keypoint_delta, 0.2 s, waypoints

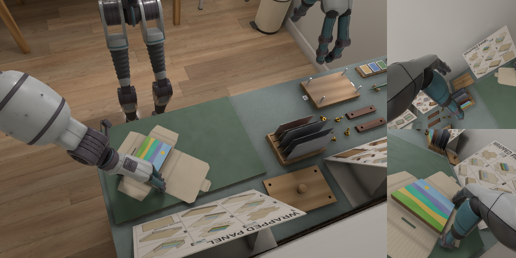R -101 910 323, 2 100 -1, 97 -3 -25, 119, tips 23 -12 151, 30 130 153, 5 129 154. L 320 457 540, 0 100 0, -30 0 95, 119, tips 21 14 152, 30 -130 154, 6 -130 154. Base. Camera 940, 7 86 50, 100 -8 0

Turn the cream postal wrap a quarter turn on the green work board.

R530503507501500472501499536t499504501i500499500m500501500 L499499500500501498500500499 B500499500
